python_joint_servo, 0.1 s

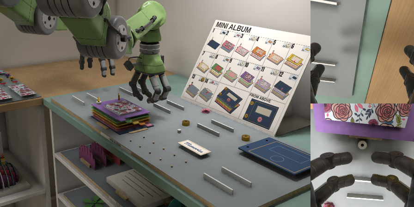R joints -35 24 14 60 138 121 77, 498 95 859, 0 0 -100, -12 99 0, 23, tips 18 -20 130, 18 20 131, -18 20 131, -18 -19 131. L joints 29 11 34 58 46 -128 -67, 503 435 887, 0 0 -100, -12 99 0, 122, tips 18 69 147, 18 -69 147, -18 -69 147, -18 69 147. Torso joints 782. Base. Camera -225 -936 1277, 55 77 -32, 81 -58 1
right.servo_j([-0.611, 0.421, 0.247, 1.039, 2.414, 2.117, 1.338])
right.gripper.move(0.023)
right.move_thumb(0.018, -0.020, 0.130)
right.move_index(0.018, 0.020, 0.131)
right.move_middle(-0.018, 0.020, 0.131)
right.move_ring(-0.018, -0.019, 0.131)
left.servo_j([0.511, 0.191, 0.592, 1.007, 0.802, -2.237, -1.165])
left.gripper.move(0.122)
left.move_thumb(0.018, 0.069, 0.147)
left.move_index(0.018, -0.069, 0.147)
left.move_middle(-0.018, -0.069, 0.147)
left.move_ring(-0.018, 0.069, 0.147)
torso.move(0.782)
base.move(0.000, 0.000, 0.000)

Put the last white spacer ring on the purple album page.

right.servo_j([-0.612, 0.443, 0.190, 1.006, 2.475, 2.007, 1.401])
left.gripper.move(0.121)
left.move_thumb(0.018, 0.069, 0.146)
left.move_index(0.018, -0.068, 0.147)
left.move_ring(-0.018, 0.068, 0.147)
